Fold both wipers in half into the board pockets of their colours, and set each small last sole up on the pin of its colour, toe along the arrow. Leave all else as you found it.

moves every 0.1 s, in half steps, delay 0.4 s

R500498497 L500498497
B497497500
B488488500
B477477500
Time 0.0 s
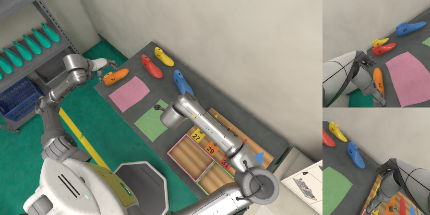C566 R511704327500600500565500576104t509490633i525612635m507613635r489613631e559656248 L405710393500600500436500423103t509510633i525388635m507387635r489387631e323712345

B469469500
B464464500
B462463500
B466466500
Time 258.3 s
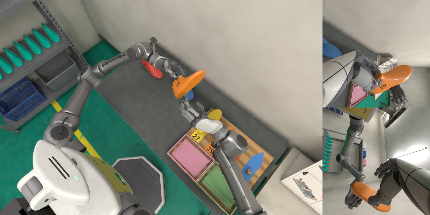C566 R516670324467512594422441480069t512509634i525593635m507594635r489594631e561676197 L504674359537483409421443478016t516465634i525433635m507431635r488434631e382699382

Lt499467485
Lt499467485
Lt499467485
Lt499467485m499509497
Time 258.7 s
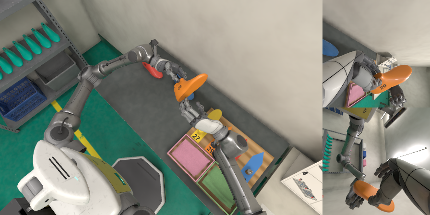C566 R515670324467512594422441480069t512509634i525593635m507594635r489594631e561676197 L506673356537483409421443478016t516465634i525433635m507431634r488434631e383699382

Lt499467485
R494498500 L496498498t499467485
Lt499467485
L497498500499500498500t499467485
Lt499467485
Lt498467485
R497500505501502502500t500498500i500501500m500501500r500501500 Lt498467485
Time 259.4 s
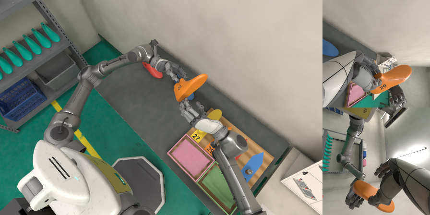C566 R515670324467512594422441480069t512509634i525593635m507594635r489594631e561676197 L506673356537483409421443478016t516465634i525433635m506432635r488434631e383699382

R491504526506506508500 Lt498467485
R485508544510508512500t500499500m500500501r500500499 Lt498467485
R482508552509506508500t500501500r500499500e503550556 Lt498467485
R483504551t500502500i500499500m500498500 Lt498467485
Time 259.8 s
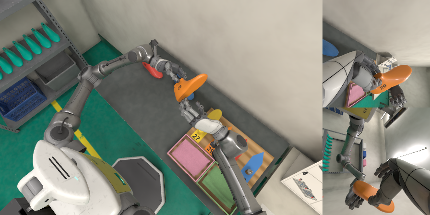C566 R515670324467512594422441480069t512509634i525593635m507594635r489594631e561676197 L506673356537483409421443479016t516465634i525433635m506432635r488434631e383699382

R484500543500502500500t500505500i500497500r500499500 Lt498467485
R486498530t500501500i500498500r500498500 Lt498467485
R490498519t500501500m500499500r500497500 Lt498467485
R493500511t500507500i500496500m500497500r500498500 L497496497t498467485
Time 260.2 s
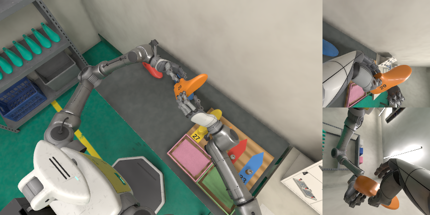C566 R512672336471504596425437480070t512508634i525594635m507594636r489594631e562686208 L506673356537483409421443479016t516465634i525433635m506432635r488434631e383699382

R494500505t500501500i500499500m500498500 Lt498467485
Rt500504500i500497500 Lt497467485
Rt500497500i500501500 Lt497467485
Rt500501500i500498500m500498500r500498500 Lt497467485
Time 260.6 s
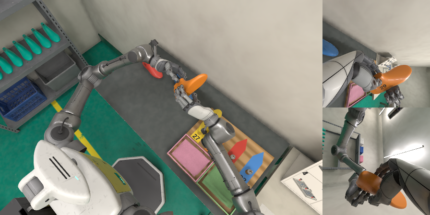C566 R510672341471505596425437480064t512512634i525591635m507591635r489591631e562688213 L505673356537483409421443479016t516465634i525433635m506432635r488434631e383699382

Rt501504500i500495500m500495500r500495500 Lt497467485
R499498498m500495500r500495500 Lt497467485
Rt501504500i500495500m500495500r500495500 Lt497467485
Rt501504500i500495500m500495500r500495500 Lt497467485
Ri500495500m500495500r500495500 Lt497467485
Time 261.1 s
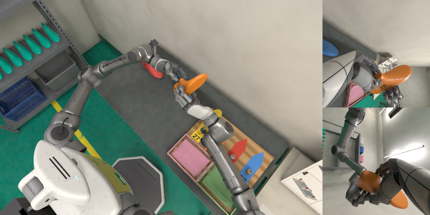C566 R510672341471505596425437481060t512513634i525589635m507589635r489590631e562688214 L505673356537483409421443479016t516465634i525433635m506432635r488434631e383699382

Rt501504500i500495500m500495500r500495500 Lt497467485
Rt501504500i500495500m500495500r500495500 Lt497467485
Rt500499500i500495500m500499500r499500500 Lt496467485r501504499
Rt500504499i500498499m500499499r500499500 Lt496467485
